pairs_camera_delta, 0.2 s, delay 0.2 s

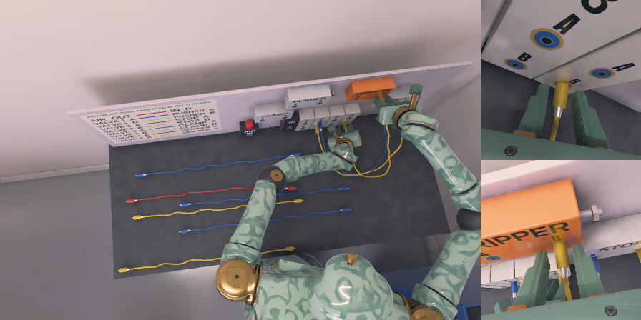R 453 -189 1064, -10 -52 85, 99 -14 4, 27. L 409 -126 1305, 27 -58 77, 86 -21 -46, 27. Base. Camera 1305, 0 -23 -97

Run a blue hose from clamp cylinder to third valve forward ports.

R: position x=+3 y=+24 z=-29 rotation rx=+0.0 ry=+0.5 rz=+2.6 | L: position x=-20 y=+18 z=-35 rotation rx=-0.3 ry=-0.7 rz=-1.6 | base forward=+0 left=+0 turn_left=+0.0
